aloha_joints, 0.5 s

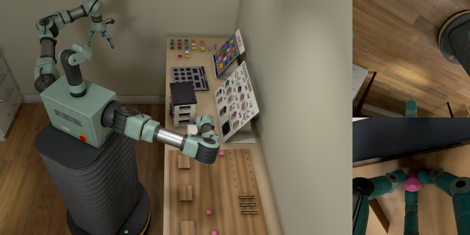R joints 62 87 -89 115 -126 79 -70, 318 -478 31, 0 0 -100, -20 -98 0, 20, tips 0 -16 148, 16 9 147, -16 9 148. L joints 110 44 -100 76 -119 121 -100, 561 328 309, 0 0 -100, 0 -100 0, 142, tips 0 82 147, 71 -41 147, -71 -41 147. Torso joints 362. Base. Camera -634 -809 1391, 60 31 -74, 48 -88 2
[1.928, 0.766, -1.739, 1.325, -2.069, 2.117, -1.743, 1.00, 0.000, 0.082, 0.147, 0.071, -0.041, 0.147, -0.071, -0.041, 0.147, 1.086, 1.522, -1.548, 2.008, -2.194, 1.378, -1.223, 0.14, 0.000, -0.016, 0.148, 0.016, 0.009, 0.147, -0.016, 0.009, 0.148, 0.362, 0.000, 0.000, 0.000]

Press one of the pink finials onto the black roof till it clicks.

[1.928, 0.766, -1.739, 1.326, -2.069, 2.117, -1.743, 1.00, 0.000, 0.082, 0.147, 0.071, -0.041, 0.147, -0.071, -0.041, 0.147, 1.110, 1.541, -1.524, 2.029, -2.189, 1.430, -1.249, 0.01, 0.000, 0.005, 0.135, -0.010, -0.005, 0.130, 0.011, -0.006, 0.129, 0.362, 0.000, 0.000, 0.000]
